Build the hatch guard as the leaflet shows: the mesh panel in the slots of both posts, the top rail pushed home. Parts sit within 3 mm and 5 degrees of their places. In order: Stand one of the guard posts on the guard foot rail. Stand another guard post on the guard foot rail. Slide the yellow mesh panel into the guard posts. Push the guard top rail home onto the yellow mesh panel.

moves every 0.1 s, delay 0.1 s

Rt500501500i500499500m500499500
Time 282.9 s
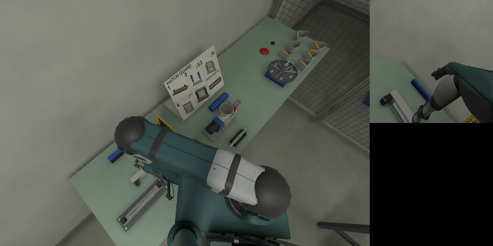C563 R453722297455588517421452539096t515488623i521606624m504606625e467609295

R494495504499501499500t500511501i500488501m500488500
R485487509497502498500t500512501i500486501
R476478515494503496500t500514501i500487500m500488500
R469471520493504494500t500505500i500501500m500499500
R466468523492504494500t500512501i500494501m500496500
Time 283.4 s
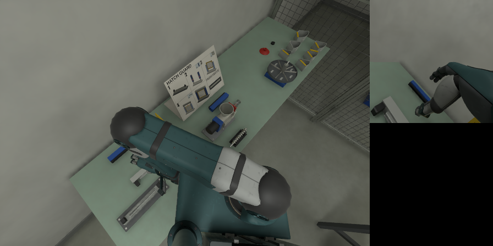C563 R446715301460591513421458545075t515502625i521590625m504593625e468598296

R466468524492505493500t500505500i500495500m500495500
R466469525492505493500t500503500i500497500m500495500
R466470526492505494500t500498500i500502500m500499500
R466471527492505494500t501513499i500493500m500495500
R466470528492506494500t500499500i500501500m500500499
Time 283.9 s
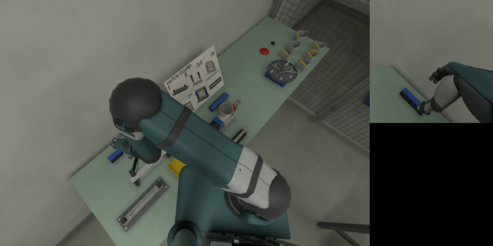C563 R427699315471596502422475557066t515508625i521589626m504589625e478571294

R468469528493506494500t500509499i500494499m500495499
R469468528493505494500t499493500i500502500m500499500
R471470527493505494500i500501500m500500501
R474473526493505494500
R479478522495505495500
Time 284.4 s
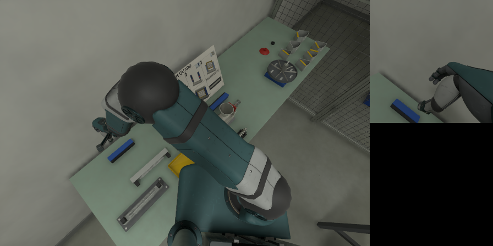C563 R410683329482598490426493567062t515509625i521586626m504586625e485561293

R486485516497503497500
R492492510498502499500
R496497504
R499499501500500500500
hold
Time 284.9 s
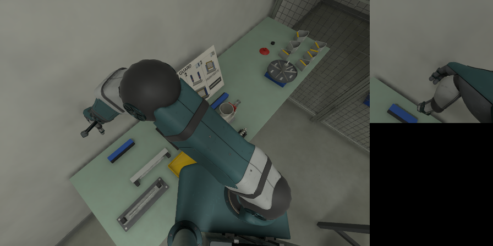C563 R404677335485598486429499571064t515507625i521586626m504587626e486561295

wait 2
R500501500
R500505500e500505500
R500509500e500510500
R500513500e500514500
R500517500e500517500
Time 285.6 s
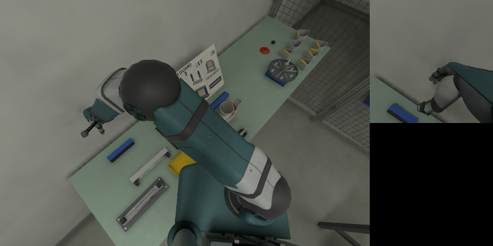C563 R404677335485598486429499571064t515507625i521586626m504587626e486560295

R501522500e499521500
R501525500e498523501
R500524500e498522501
R500519500e500520500
R500519500e501520500
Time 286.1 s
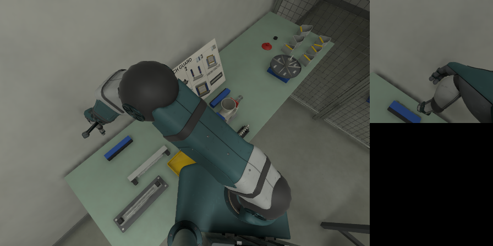C563 R404679335485598486429499571064t515507625i521586626m504587626e485561295

R501521500e500521500
R501521500e500521500
R500521500e500521500
R500520500e500520500
R500518500e500519500
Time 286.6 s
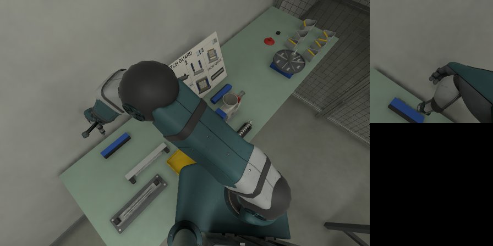C563 R404679335485598486429499571064t515507625i521586626m504587626e485561295

R501520500e500520500
R500520500e500520500
R500519500e500520500
R500520500e500520500
R501520500e500520500
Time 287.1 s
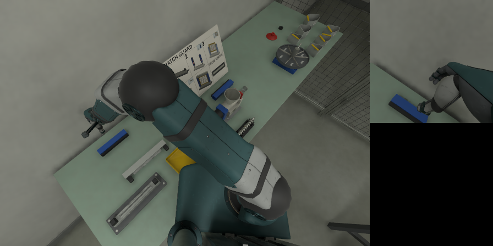C563 R404679335485598486429499571064t515507625i521586626m504587626e485561295

R501520500e500520500
R500519500e501519500
R500519500e500520500
R500519500e500520500
R500520500e500520500
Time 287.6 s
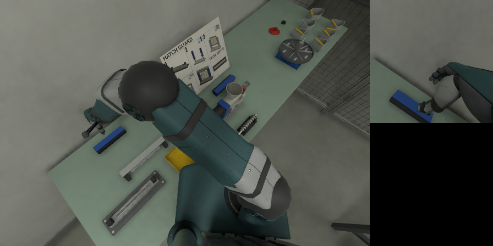C563 R404679335485598486429499571064t515507625i521586626m504587626e485561295

R500520500e500520500
R501520500e500520500
R501519500e500520500
R500519500e500520500
R500518500e501519499
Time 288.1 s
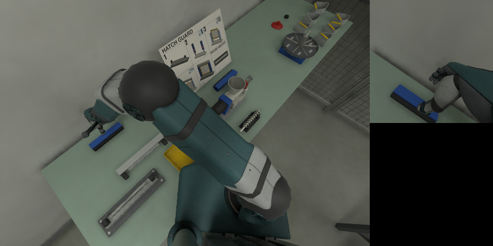C563 R404679335485598486429499571064t515507625i521586626m504587626e485561295

R500515499e502518499
R500510500e502513499
R500505500e501506500
hold
hold
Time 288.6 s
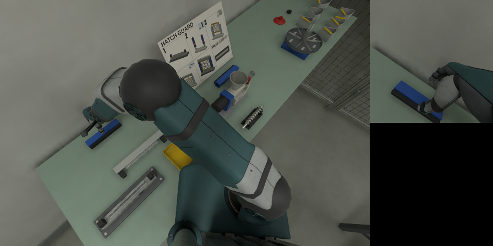C563 R404677335485598486429499571064t515507625i521586626m504587626e486561295

R501508500500500499500
R501515500
R500515500
R500511500
R500506500500500500500
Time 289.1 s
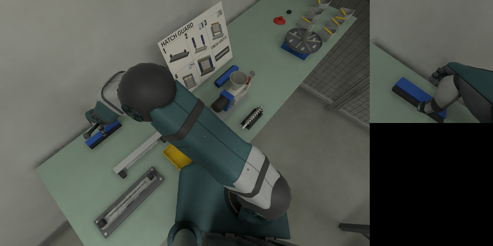C563 R405682335486598486429500570064t515507625i521586626m504587626e484563296

hold
hold
hold
hold
R501509499
R502517498
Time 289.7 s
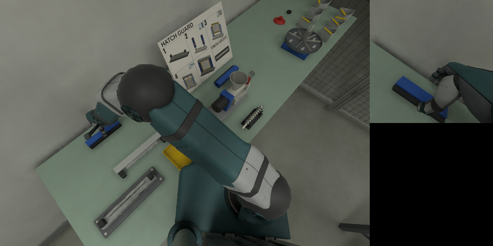C563 R404683335486598486429500570064t515507625i521586626m504587626e484565296

R502521497
R501521498
R501517499
R501513500
R500507500
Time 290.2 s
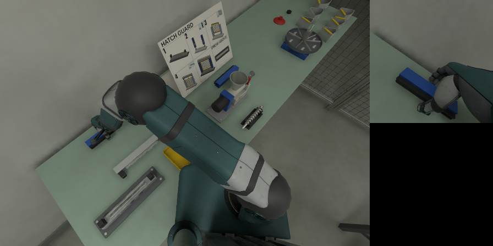C563 R405694334486598486429500570064t515507625i521586626m504587626e480571298

R501503500
hold
hold
R500500500
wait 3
Rt501504500i500497500m500495500
hold
Ri500497500m500495500
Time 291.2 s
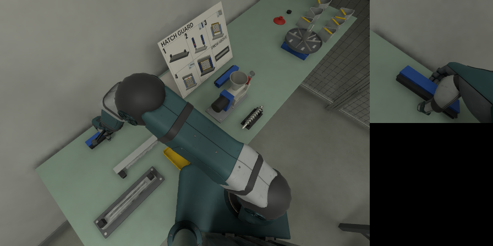C563 R405695334486598486429500570061t515509625i521585626m504584626e480572298

Rt500504500i500496500m500495500
Rt500504500m500494500
Rt500504500i500496500m500494500
Rt500504500i500495500m500494500
Rt500504500i500495500m500494500
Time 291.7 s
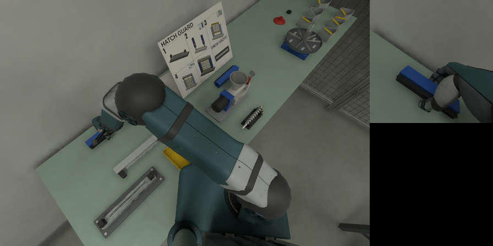C563 R405695334486598486429500570048t515514625i521579626m504576626e480572298

Rt500504500i500494500m500494500
Rt500504500i500494500m500494500
Rt500504500i500493500m500500499
Rt500500499i500493499
Ri500496499
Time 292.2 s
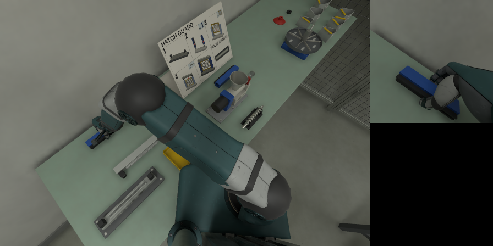C563 R405695334486598486429500570037t515518625i521571626m504571626e480572298

Rt500509498i500494498m500495499
Rt501519497i500490498m500492499
Rt502525495i499487497m500491498
hold
R501494501i499486496
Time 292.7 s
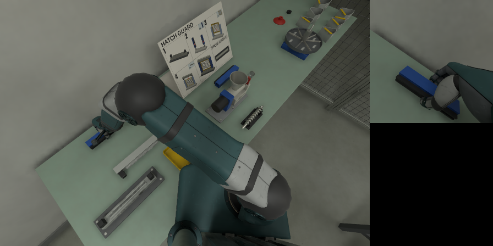C563 R405695334486598486429500570034t515520624i521569626m504569625e479572298

R502483501m500492497
R509473503502500501500t501522495
R520466506504500501500
R529464509505499500500
R533464511505499500500
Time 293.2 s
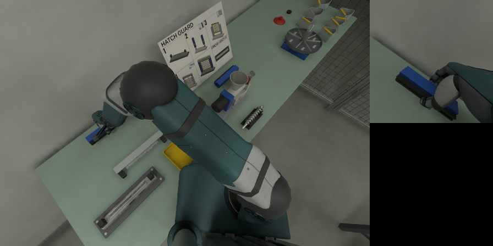C563 R411683336485598490429497570034t515520624i521569625m504569625e485564297

R535465511506499500500
R536466510506499499500
R537466508506499499500
R539468506506499499500
R541470503506499499500
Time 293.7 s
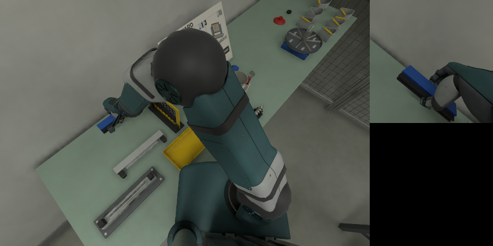C563 R430665341486599501428489568034t515520624i521569625m504569625e501546293

R541472501506499498500
R542473499507499498500
R543473497507499498500
R542475495506500498500
R539479494506500498500
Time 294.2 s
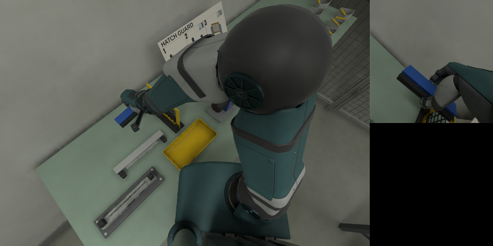C563 R453650340488598513426482565034t515520624i521569625m504569625e520534283

R531484494505500498500
R522488496503500498500
R513493498502500499500
R507496500
hold
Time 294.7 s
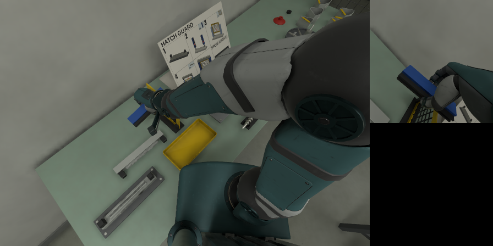C563 R465643338489597520426479564034t515520624i521569625m504569625e533529273

hold
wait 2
R499498502504497499500
R497497505507494498500
R495496507510492497500
R494494509513491496500
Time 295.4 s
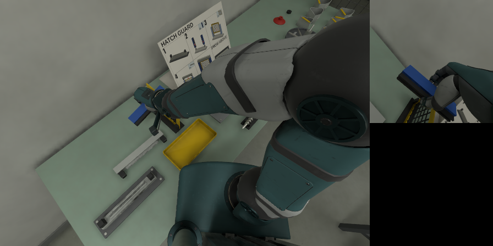C563 R465642339490596525423477559034t515520624i521569625m504569625e533529273

R494493510515490496500
R494494509515490496500
R494494509515491496500
R495493509515491495500
R495493508515492495500
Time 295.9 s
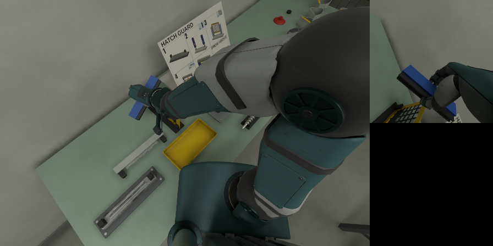C563 R462639345491587548412471537034t515520624i521569625m504569625e531529275

R495492508515492496500
R495492508515493495500
R495491509515493495500
R495490508516493495500
R496491507516494495500
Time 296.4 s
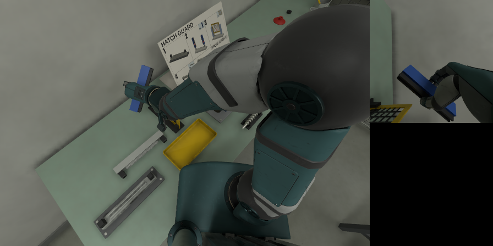C563 R459634351490571569405472515034t515520624i521569625m504569625e528530277

R496491507516494495500
R496490507516494495500
R496490506515495495500
R497491505514496495500
R498494504510497496500t500522495m501491497
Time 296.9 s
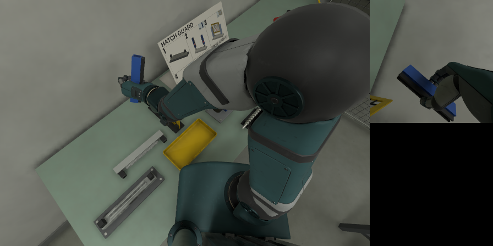C563 R456628356488549586402480498034t515520624i521569625m504569625e526531279

R499496503507498498500
R500497501504499499500
hold
R501499500
hold
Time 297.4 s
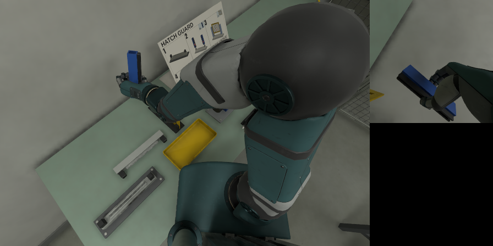C563 R455626357487539591401485492034t515520624i521569625m504569625e525532280

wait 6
B500500502
B500500510
B500500521
B500500532
B500500542
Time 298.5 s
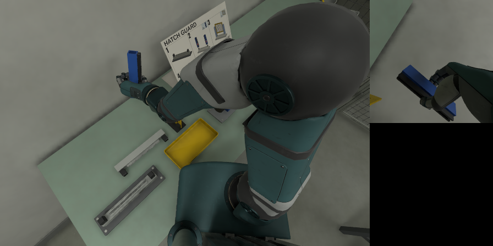C563 R455626357487539591401485493034t515520624i521569625m504569625e525532280

B500500551
R500499499 B500500559
B500500565
B500500571
R500500500 B500500575
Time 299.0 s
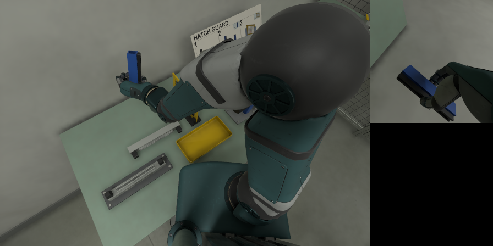C563 R455626357487539591401485492034t515520624i521569625m504569625e525532280

B500500578
B500500579
R500499499 B500500579
B500500576
B500500574
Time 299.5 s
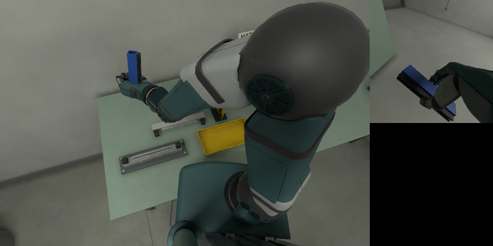C563 R455626357487539591401485492034t515520624i521569625m504569625e525532280

B500500569
B500500562
B500500554
R501499500 B500500546
B500500536
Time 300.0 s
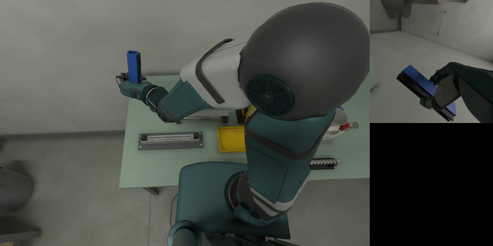C563 R455626357487539591401485492034t515520624i521569625m504569625e525532280

R501500501 B500500526
B500500516
R501499501
R501499500
hold
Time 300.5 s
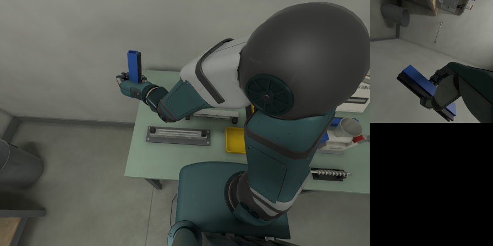C563 R456626357487539591401485493034t515520624i521569625m504569625e525532280

hold
hold
B495500498
B483500492
B468500485
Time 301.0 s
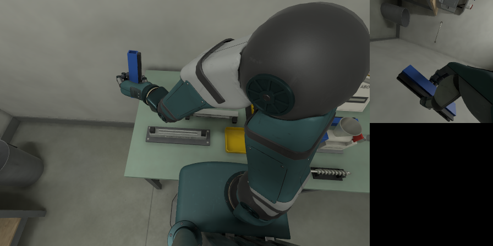C564 R456626357487539591401485493034t515520624i521569625m504569625e525532280

B455501479
B446501475
R501499500 B442501473
R501499500500500500500 B444501474
B450501476
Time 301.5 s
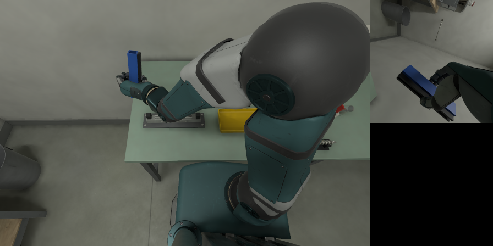C563 R456626357487539591401485493034t515520624i521569625m504569625e525532283

B460501481
R500500501 B474501487
Ri500487497m500490496 B489500495
hold
hold
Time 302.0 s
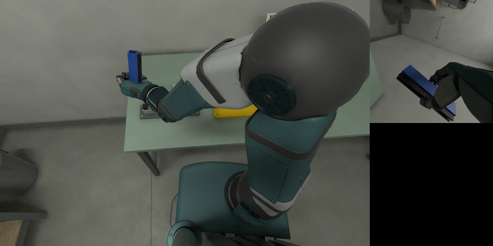C563 R456626357487539591401485493034t515520624i521569625m504569625e525532280

R500500500
hold
hold
hold
R499510502504499499500
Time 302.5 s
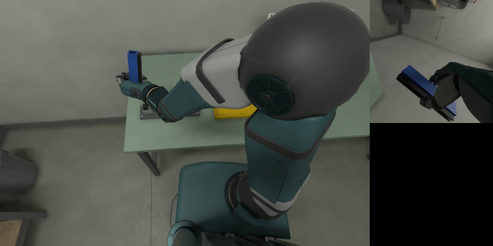C563 R456626357487539591401485493034t515520624i521568626m504568625e525532280

R497521503508498497500
R496531506511498496500
R496537508513498496500
R495539508515498495500
R495540508515498495500
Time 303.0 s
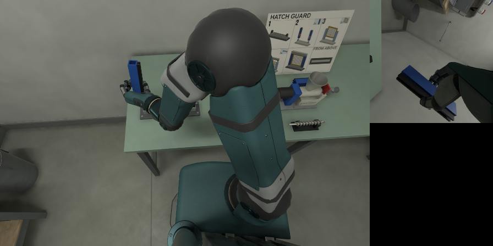C563 R454640360486523596401493488034t515520624i521568626m504568625e512540293

R496539506512499496500
R498536504509499497500
R500527502505500498500
R501517500502500499500
R501508499
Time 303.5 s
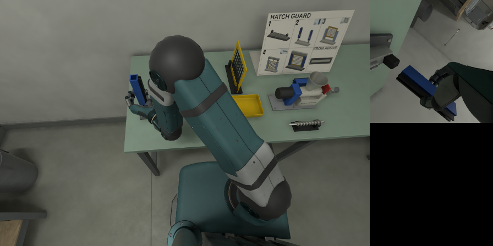C563 R452658363486507599401501485034t515520624i521568626m504568625e497561308

R500503499
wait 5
Rt501522495
hold
hold
R500501499
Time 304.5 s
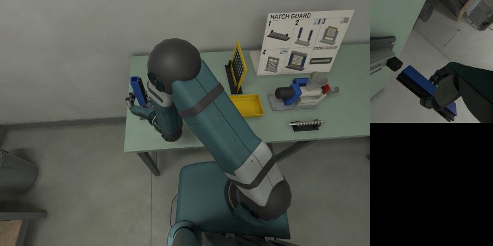C563 R452659363485507599401502485034t515520624i521568626m504568625e495563309

R501503499
R502504499
R502504499
R502504499501500501500
R501505499
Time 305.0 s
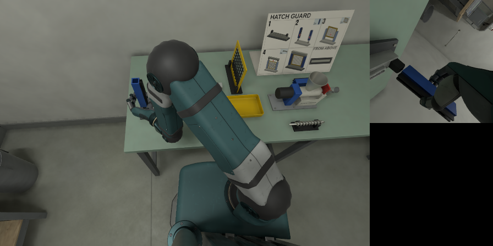C563 R453661363485507599401501485034t516520624i521568626m504568625e494564310

R501505500500500500500
R501505500
R501505499
R500504499
R500504500
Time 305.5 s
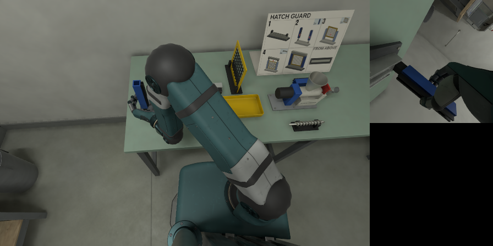C563 R453664362485507599401501485034t516520624i521568626m504568625e493568311

R500504500
R500505500
R500505499
R501505500
R501505500
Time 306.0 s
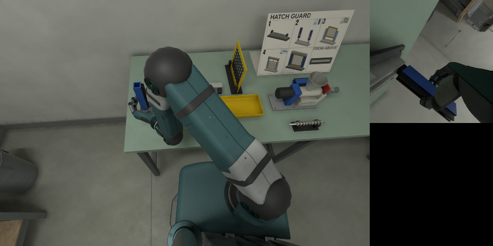C563 R453667362485506599401501485034t515520624i521568626m504568625e492570312

R501505500
R500505499
R500504500
R500504500
R501503500
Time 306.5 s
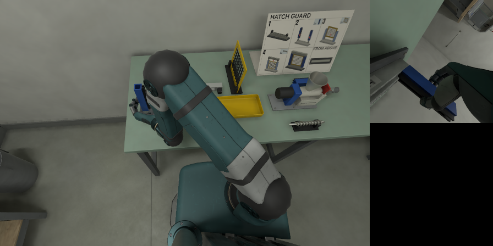C563 R453670362486506599401501485034t515520624i521568626m504568625e491573314

R501503499
hold
hold
R500502500
Rt503522495
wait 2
Rt502511498i500494498m500495498
R500501500t499500500i500499500m500499500
R500500500t500498500i500502500m500502500
R500499500t500496500i500504500m500504500
